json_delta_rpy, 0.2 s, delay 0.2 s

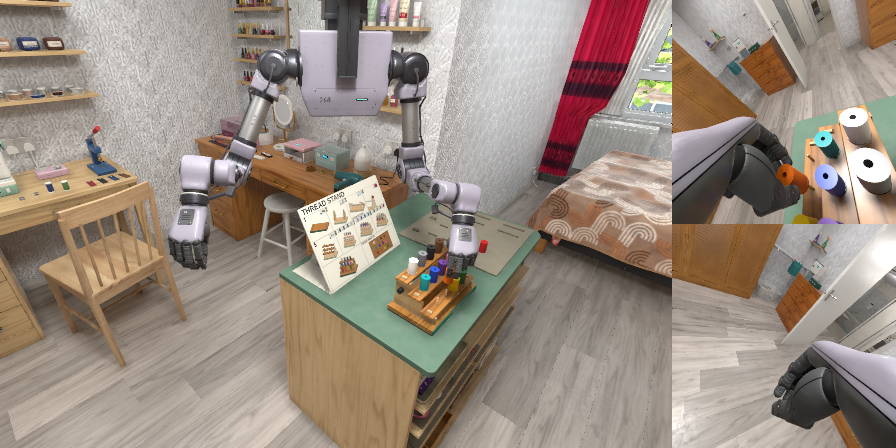R 530 -409 1007, 0 0 -100, 99 -14 0, 3, tips 15 37 125, 21 56 125, 5 55 125, -12 57 122, -30 57 109. L 482 269 894, 0 0 -100, -95 32 0, 23, tips 15 -27 125, 22 -65 125, 5 -64 125, -11 -40 62, -27 -38 56. Base. Camera 1251 -177 1510, -86 11 -49, 12 99 2

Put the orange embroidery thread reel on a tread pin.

{"left": {"position": {"x": 0.4, "y": 0.2, "z": -1.9}, "grip": 0.08, "thumb": {"thumb_x": -0.8, "thumb_y": -2.1, "thumb_z": 0.1}, "middle": {"middle_x": 0.0, "middle_y": 2.1, "middle_z": 0.0}, "ring": {"ring_x": 0.1, "ring_y": -0.2, "ring_z": 1.9}, "little": {"little_x": 0.2, "little_y": -0.1, "little_z": 1.3}}}
